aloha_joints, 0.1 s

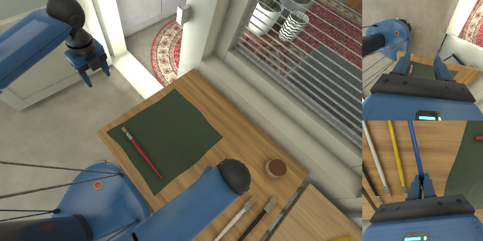R joints 5 3 80 0 -83 -18, 444 -249 65, 0 0 -100, -21 98 0, 12. L joints 8 -9 110 0 -101 -93, 375 259 160, 0 0 -100, 100 9 0, 60. Torso joints 841. Base. Camera 293 -200 679, 35 27 -90, 76 -65 9
[0.146, -0.159, 1.915, -0.002, -1.758, -1.626, 0.64, 0.090, 0.050, 1.393, -0.003, -1.440, -0.306, 0.12, 0.841, 0.000, 0.000, 0.000]

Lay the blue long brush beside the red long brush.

[0.146, -0.159, 1.915, -0.002, -1.758, -1.626, 0.64, 0.007, 0.021, 1.431, -0.002, -1.449, -0.386, 0.09, 0.841, 0.000, 0.000, 0.000]
